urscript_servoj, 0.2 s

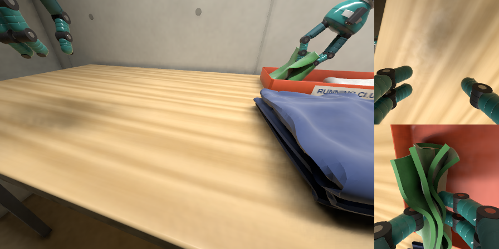R joints 98 65 -71 43 -60 80 -75, 664 -365 93, 14 44 -89, -27 -84 -46, 4, tips 0 -12 146, 12 9 148, -12 8 148. L joints 108 80 -72 112 106 -88 -120, 459 231 143, -5 -7 -100, 100 6 -6, 56, tips 0 37 145, 12 -36 147, -12 -36 147. Torso joints 405. Base. Head 0 32. Camera 188 0 155, 85 0 -53, 0 -100 0
servoj([1.7076, 1.1429, -1.2345, 0.7529, -1.0533, 1.4030, -1.3101]) # right
rq_move(248) # right
set_thumb([0.000, -0.012, 0.146]) # right
set_index([0.012, 0.009, 0.148]) # right
set_middle([-0.012, 0.008, 0.148]) # right
servoj([1.8799, 1.3974, -1.2641, 1.9482, 1.8532, -1.5418, -2.0962]) # left
rq_move(142) # left
set_thumb([0.000, 0.037, 0.145]) # left
set_index([0.012, -0.036, 0.147]) # left
set_middle([-0.012, -0.036, 0.147]) # left
set_torso([0.405])
set_base([0.000, 0.000, 0.0000])
set_head([0.0011, 0.5593])

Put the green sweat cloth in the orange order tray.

servoj([1.6778, 1.1529, -1.2114, 0.7476, -1.0231, 1.3904, -1.3434]) # right
rq_move(255) # right
set_thumb([0.000, 0.006, 0.137]) # right
set_index([0.012, -0.007, 0.140]) # right
set_middle([-0.012, -0.008, 0.140]) # right
rq_move(143) # left
set_middle([-0.012, -0.036, 0.146]) # left
